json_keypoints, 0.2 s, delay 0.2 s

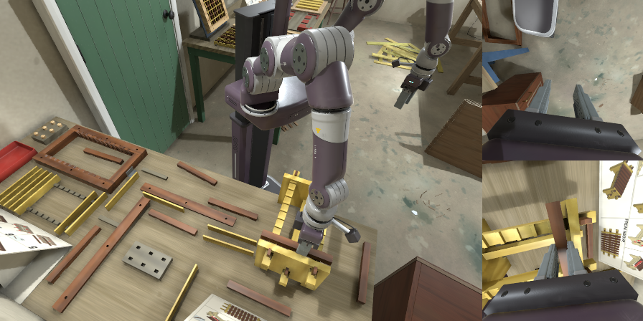R 455 -373 182, 7 -13 -99, 46 -88 14, 20. L 333 328 274, 0 0 -100, 0 100 0, 44. Base. Camera 549 -688 845, -50 43 -75, 64 77 2
{"right": {"points": [447.2, -357.4, 301.2, 446.0, -354.9, 179.5, 464.6, -390.3, 185.3]}, "left": {"points": [332.9, 328.5, 394.0, 333.0, 360.4, 273.9, 332.7, 296.1, 274.0]}, "base": [0.0, 0.0, 0.000]}

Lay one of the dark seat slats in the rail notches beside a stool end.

{"right": {"points": [446.5, -357.0, 298.5, 449.8, -363.4, 178.3, 459.0, -380.9, 181.1]}, "left": {"points": [332.8, 328.4, 394.0, 333.0, 360.3, 273.9, 332.7, 296.0, 274.1]}}
